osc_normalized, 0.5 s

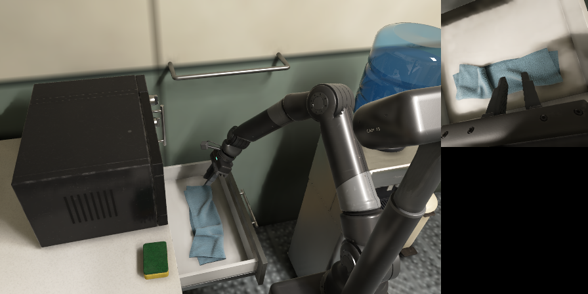R 606 296 802, 2 50 -87, 100 -4 0, 25. Camera -358 540 1824, 73 -22 -65, -25 -97 4

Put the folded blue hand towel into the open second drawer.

[0.427, 0.222, -0.530, -0.006, 0.003, 0.044, 0.54]
